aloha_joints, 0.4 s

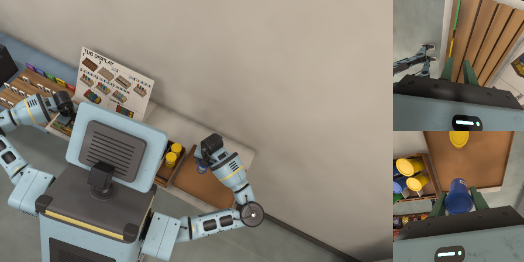R joints 126 66 -79 119 -77 106 -121, 414 -322 1060, 0 -1 -100, -6 -100 1, 54. L joints 119 69 -93 113 -89 89 -56, 452 364 939, 1 0 -100, 99 -16 1, 24. Torso joints 412. Base. Camera -170 -263 2335, 50 2 -86, 28 -95 14
[2.076, 1.210, -1.622, 1.970, -1.562, 1.558, -0.973, 0.22, 2.196, 1.152, -1.370, 2.073, -1.341, 1.850, -2.119, 0.49, 0.412, 0.000, 0.000, 0.000]

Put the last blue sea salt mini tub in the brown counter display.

[2.077, 1.211, -1.621, 1.970, -1.561, 1.558, -0.973, 0.22, 2.223, 0.837, -1.388, 2.114, -1.291, 1.783, -1.741, 0.42, 0.412, 0.000, 0.000, 0.000]
